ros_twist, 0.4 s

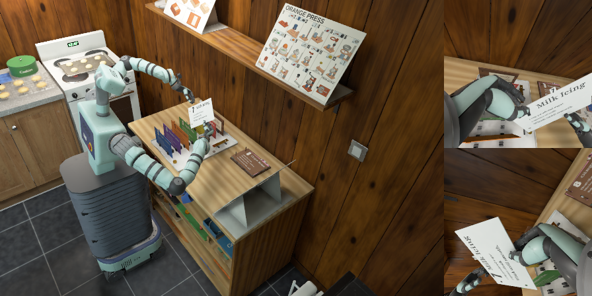R 559 -179 264, 18 92 33, 87 0 -49, 0, tips 13 34 104, 18 42 105, 4 43 104. L 562 -19 314, -6 -86 -50, -84 -22 49, 11, tips 13 -28 104, 18 -51 105, 4 -51 105. Base. Camera -251 -1481 1391, 44 62 -65, 83 -56 3

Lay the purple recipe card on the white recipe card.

right_twist: {linear: {x: 0.079, y: -0.181, z: -0.085}, angular: {x: 0.12, y: 0.67, z: -0.51}}
right_gripper: {position: 0.000}
right_thumb: {thumb_x: 0.000, thumb_y: 0.000, thumb_z: 0.000}
right_index: {index_x: 0.000, index_y: 0.000, index_z: 0.000}
right_middle: {middle_x: 0.000, middle_y: 0.000, middle_z: 0.000}
left_twist: {linear: {x: -0.071, y: 0.047, z: -0.018}, angular: {x: 0.64, y: -0.18, z: -0.24}}
left_gripper: {position: 0.011}
left_thumb: {thumb_x: 0.000, thumb_y: 0.000, thumb_z: 0.000}
left_index: {index_x: 0.000, index_y: 0.000, index_z: 0.000}
left_middle: {middle_x: 0.000, middle_y: 0.000, middle_z: 0.000}
cmd_vel: {linear: {x: 0.000, y: 0.000}, angular: {z: 0.000}}
